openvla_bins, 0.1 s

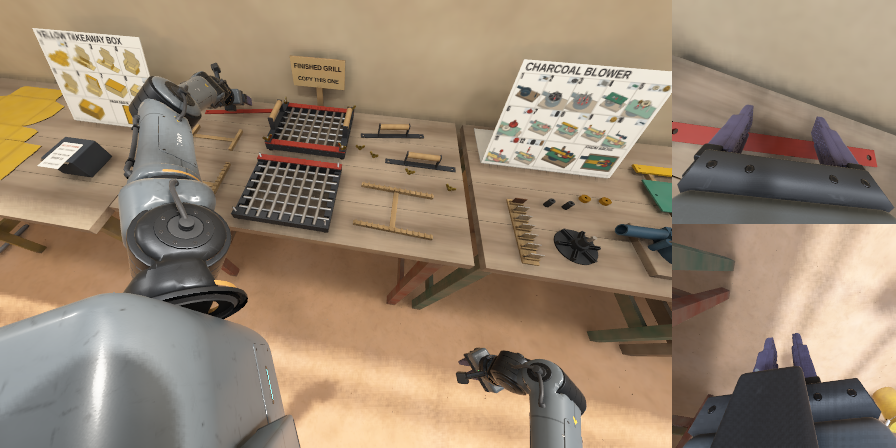R 414 450 704, 0 50 86, 37 80 -47, 24. L -408 -513 940, -2 -34 94, 100 -2 1, 80. Base. Head 68 60. Camera 1410, 0 -50 -87

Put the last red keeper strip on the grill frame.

128 128 128 128 128 128 65 127 128 130 128 128 128 218 128 128 128 128 128
